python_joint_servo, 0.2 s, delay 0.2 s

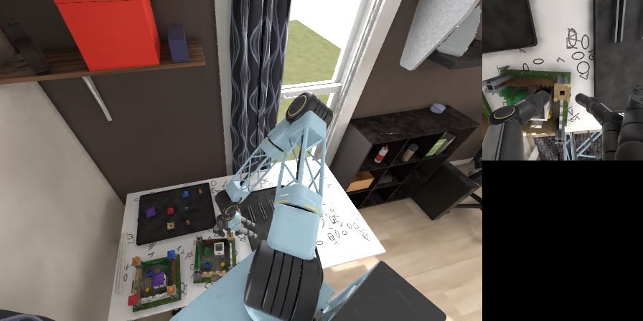R joints 57 75 38 133 62 -43 24, 432 -110 123, -1 0 -100, -56 -83 0, 48, tips 0 -37 176, 30 123 159, 0 34 178, -30 124 157. Torso joints 725. Base. Camera 3 153 1167, 55 -43 -72, -62 -79 0
arm.servo_j([1.002, 1.310, 0.670, 2.316, 1.085, -0.753, 0.425])
arm.gripper.move(0.048)
arm.move_thumb(0.000, -0.037, 0.176)
arm.move_index(0.030, 0.123, 0.159)
arm.move_middle(0.000, 0.034, 0.178)
arm.move_ring(-0.030, 0.124, 0.157)
torso.move(0.725)
base.move(0.000, 0.000, 0.000)

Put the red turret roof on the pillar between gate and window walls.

arm.servo_j([1.000, 1.295, 0.676, 2.324, 1.101, -0.748, 0.421])
arm.move_thumb(0.000, -0.038, 0.176)
arm.move_index(0.030, 0.125, 0.156)
arm.move_middle(0.000, 0.035, 0.178)
